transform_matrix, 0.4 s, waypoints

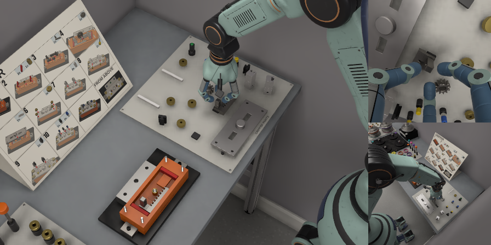R 454 -74 66, -1 0 -100, 100 0 -1, 26, tips 0 -21 146, 18 10 146, -18 11 147. Base. Camera 47 704 1153, 32 -49 -81, -83 -56 0
matrix: 0.001 1.000 -0.005 0.454 1.000 -0.001 0.001 -0.074 0.001 -0.005 -1.000 0.066; gripper: 0.026; thumb: 0.000 -0.021 0.146; index: 0.018 0.010 0.146; middle: -0.018 0.011 0.147
base: 0.000 0.000 0.000

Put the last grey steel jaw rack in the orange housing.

matrix: -0.008 1.000 0.002 0.455 1.000 0.008 0.006 -0.074 0.006 0.002 -1.000 0.041; middle: -0.018 0.011 0.146
